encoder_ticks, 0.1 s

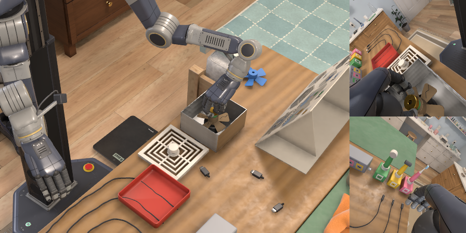R joints 33 22 8 124 13 -112 -15, 386 -355 304, 0 0 -100, 96 -29 0, 62, tips 14 8 125, 21 85 125, 4 86 125, -12 86 122, -28 88 109. L joints 29 36 -22 59 46 -107 -110, 469 265 90, 0 0 -100, 26 96 0, 22, tips 14 -28 124, 24 -65 125, 6 -65 125, -10 -40 62, -21 -40 56. Torso joints 704. Base. Camera 1098 -906 1465, -38 57 -73, 82 58 2
2422,2303,2134,3460,2198,775,1882,62,14,8,125,21,85,125,4,86,125,-12,86,122,-28,88,109,2380,2456,1802,2715,2570,828,795,22,14,-28,124,24,-65,125,6,-65,125,-10,-40,62,-21,-40,56,704,0,0,2048

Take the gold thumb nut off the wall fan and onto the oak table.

2422,2304,2134,3458,2198,776,1882,62,15,8,125,21,86,125,4,86,125,-12,86,122,-28,88,109,2407,2340,1868,2872,2539,932,1025,8,17,-49,118,23,-55,122,6,-55,121,-10,-40,59,-21,-40,55,704,0,0,2048
